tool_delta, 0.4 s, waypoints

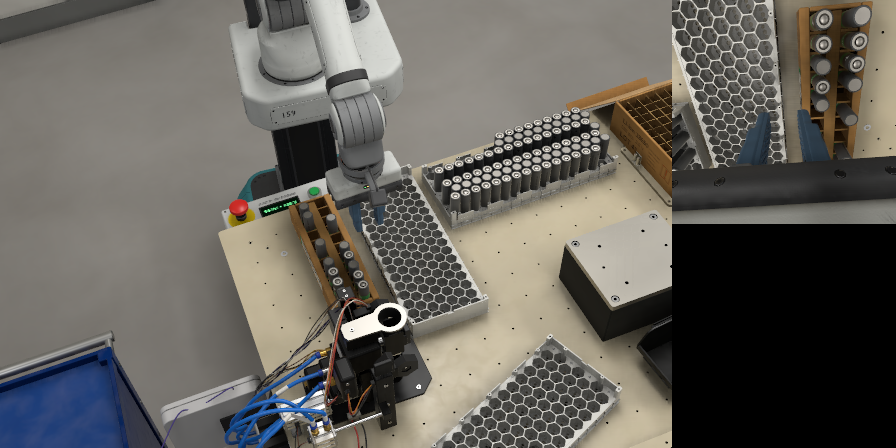R -44 1028 886, 0 100 0, -94 1 -34, 26. Camera 1144, -7 76 65, 100 9 0

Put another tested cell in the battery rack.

R519546517500500501500
